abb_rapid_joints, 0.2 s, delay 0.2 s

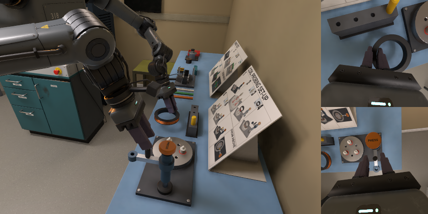R joints 41 65 -48 122 -75 -34 -55, 466 -304 205, 44 5 -90, 10 -99 0, 35. L joints 49 36 -80 101 -45 -46 -80, 484 81 63, 42 -21 -88, -44 -90 0, 16. Torso joints 556. Base. Camera 569 -659 532, -16 84 -52, 98 21 3
T_ROB_R: MoveAbsJ [41.4,64.7,-47.8,121.7,-74.8,-34.4,-55.0], vmax, fine, tool0;
T_ROB_R: g_MoveTo 34.5;
T_ROB_L: MoveAbsJ [48.6,36.0,-80.1,100.9,-45.0,-45.7,-80.2], vmax, fine, tool0;
T_ROB_L: g_MoveTo 16.3;
Set_torso [555.9];
Set_base [0.0,0.0,0.0];

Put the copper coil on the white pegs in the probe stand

T_ROB_L: MoveAbsJ [53.5,26.1,-76.7,95.9,-56.1,-44.6,-75.1], vmax, fine, tool0;
T_ROB_L: g_MoveTo 0.0;
